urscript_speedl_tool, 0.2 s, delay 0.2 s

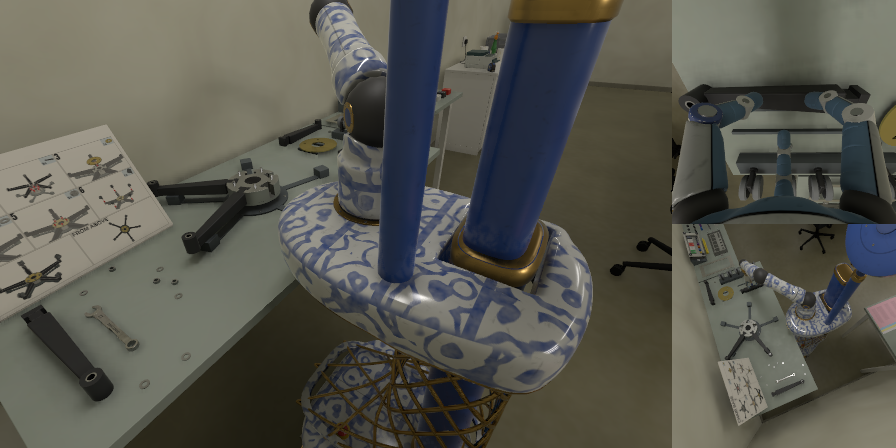R 94 439 1126, 1 100 0, -41 0 91, 56, tips 0 -36 147, 31 18 147, -31 18 146. Base. Camera 1296, -2 56 83, 100 3 0

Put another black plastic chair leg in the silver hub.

speedl(in_tool([0.000, 0.000, 0.000, 0.00, 0.00, 0.00]), a=5)
rq_move(155)
set_thumb([0.000, 0.000, 0.000])
set_index([0.000, 0.000, 0.000])
set_middle([0.000, 0.000, 0.000])
set_base([0.000, 0.000, 0.00])
